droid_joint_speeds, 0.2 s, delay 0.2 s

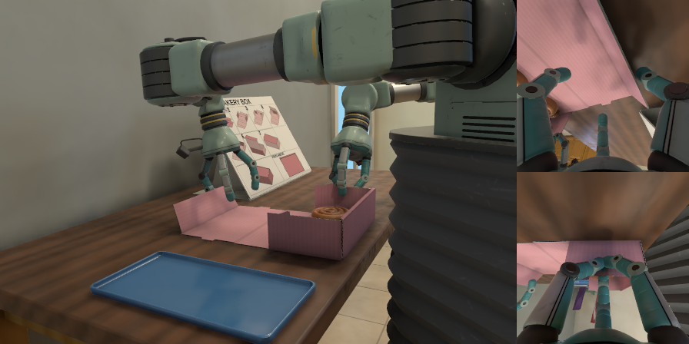R joints 83 16 -94 91 -90 78 36, 417 73 855, -35 42 -84, -93 -23 27, 1, tips 0 -4 145, 7 4 146, -11 8 148. L joints 85 42 -90 73 -115 110 34, 546 289 854, -18 -16 -97, 75 62 -24, 104, tips 0 61 147, 51 -30 147, -51 -30 146. Torso joints 305. Base. Camera -323 556 1067, 92 -35 -18, -36 -93 -4

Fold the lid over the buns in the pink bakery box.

[0.00, 0.00, 0.00, 0.00, 0.00, 0.00, 0.00, 0.95, 0.000, 0.000, 0.000, 0.000, 0.000, 0.000, 0.000, 0.000, 0.000, 0.00, 0.00, 0.00, 0.00, 0.00, 0.00, 0.00, 0.27, 0.000, 0.000, 0.000, 0.000, 0.000, 0.000, 0.000, 0.000, 0.000, 0.000, 0.000, 0.000, 0.00]
